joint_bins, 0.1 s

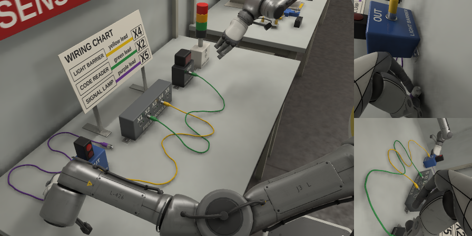R joints 100 91 -108 129 94 -22 -39, 592 -280 163, 50 -4 -87, 9 100 0, 12, tips 16 30 122, 18 71 124, 7 47 80, -11 44 71. L joints 54 48 -34 48 96 -49 -101, 863 453 7, 65 16 -74, -25 97 -1, 2, tips 18 -39 123, 18 -67 125, 7 -47 80, -11 -44 71. Torso joints 682. Camera 336 808 731, 30 -72 -62, -93 -38 0

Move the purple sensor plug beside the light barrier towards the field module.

128 128 128 128 128 128 128 31 128 128 128 128 128 128 128 128 128 128 128 128 128 128 128 128 128 128 128 0 129 123 125 130 134 125 128 128 128 128 128 128 128
